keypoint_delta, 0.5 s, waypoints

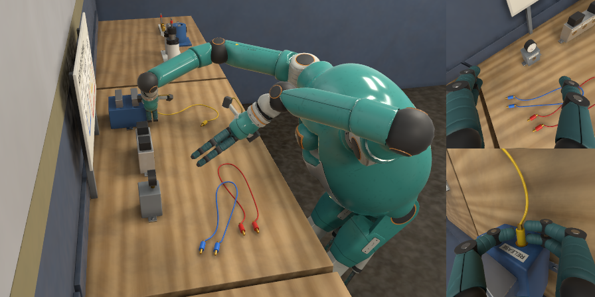R -277 818 1645, -8 78 62, 12 62 -77, 13, tips 0 -16 129, 12 13 130, -12 15 130. L -34 620 1023, -74 67 7, 33 26 91, 126, tips 0 75 145, 12 -74 147, -12 -74 147. Base. Camera 859, 0 51 86, 100 0 0

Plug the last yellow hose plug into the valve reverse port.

R503494498500494507502507491t500495500i500506500m500505501 B500500500
